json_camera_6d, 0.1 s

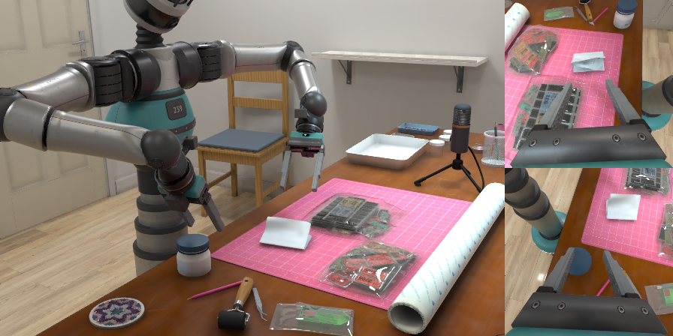R -96 109 1122, 26 62 74, 91 10 -40, 56. L 111 40 1348, -20 88 -43, -95 -7 30, 66. Camera 549, -3 -95 -31
{"right": {"position": [-0.096, 0.109, 1.122], "rotation": [0.322, -0.782, 0.535, 0.910, 0.100, -0.402], "gripper": 0.056}, "left": {"position": [0.111, 0.040, 1.348], "rotation": [-0.235, -0.473, -0.849, -0.951, -0.069, 0.301], "gripper": 0.066}}

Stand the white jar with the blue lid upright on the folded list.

{"right": {"position": [-0.123, 0.118, 1.099], "rotation": [0.327, -0.779, 0.535, 0.910, 0.108, -0.399], "gripper": 0.080}, "left": {"position": [0.111, 0.040, 1.348], "rotation": [-0.235, -0.472, -0.849, -0.951, -0.068, 0.301], "gripper": 0.066}}
